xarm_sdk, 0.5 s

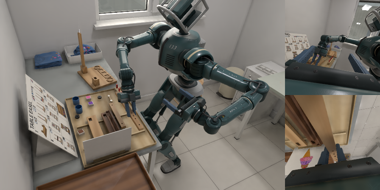R 448 245 127, 2 46 -89, -100 -6 -6, 23. L 301 380 302, 34 -93 14, -94 -35 0, 110. Base. Camera 779 981 876, -37 -70 -61, -90 42 6
right.set_servo_cartesian([448.5, 245.2, 126.6, -176.3, 27.3, -84.7])
right.set_gripper_position(178)
left.set_servo_cartesian([301.4, 380.3, 302.5, -0.3, -82.1, 110.6])
left.set_gripper_position(850)
base.move(0.0, 0.0, 0.0)

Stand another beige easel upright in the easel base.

right.set_servo_cartesian([443.0, 185.8, 155.6, -166.9, 16.1, -69.8])
right.set_gripper_position(0)
left.set_servo_cartesian([301.4, 380.2, 302.5, -0.3, -82.1, 110.6])
